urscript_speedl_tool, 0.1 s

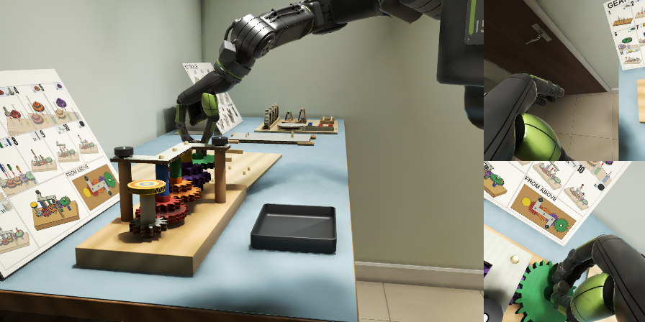R -85 159 957, 0 100 0, -97 0 26, 9, tips 15 36 123, 24 59 125, 6 60 125, -10 43 56, -22 42 51. L 32 -164 588, 0 100 0, 93 0 36, 96, tips 15 12 123, 21 -106 124, 4 -106 125, -13 -107 122, -28 -104 102. Base. Camera 1108, 0 20 98, 100 0 0

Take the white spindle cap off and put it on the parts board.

speedl(in_tool([-0.087, 0.027, -0.064, 0.00, 0.01, -1.22]), a=5) # right
rq_move(255) # right
set_thumb([-0.001, -0.011, 0.010]) # right
set_index([0.000, 0.000, 0.000]) # right
set_middle([0.000, 0.000, 0.000]) # right
set_ring([0.000, 0.000, 0.000]) # right
set_little([0.000, 0.000, 0.000]) # right
speedl(in_tool([0.000, 0.000, 0.000, 0.00, 0.00, 0.00]), a=5) # left
rq_move(0) # left
set_thumb([0.000, 0.000, 0.000]) # left
set_index([0.000, 0.000, 0.000]) # left
set_middle([0.000, 0.000, 0.000]) # left
set_ring([0.000, 0.000, 0.000]) # left
set_little([0.000, 0.000, 0.000]) # left
set_base([0.000, 0.000, 0.00])
